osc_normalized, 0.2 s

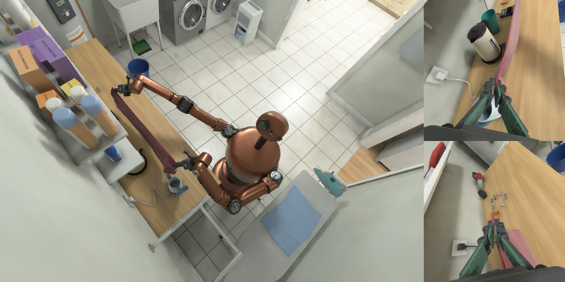R 586 -1002 1148, 40 -71 -57, -82 0 -57, 3. L 585 -262 1145, 43 -52 -74, -86 0 -51, 3. Camera 778 101 2450, -35 -24 -91, -75 65 11

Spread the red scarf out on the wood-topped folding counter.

[-0.100, -0.001, -0.144, 0.000, 0.000, 0.000, 1.00, -0.094, 0.000, -0.133, 0.000, 0.008, 0.000, 0.99]
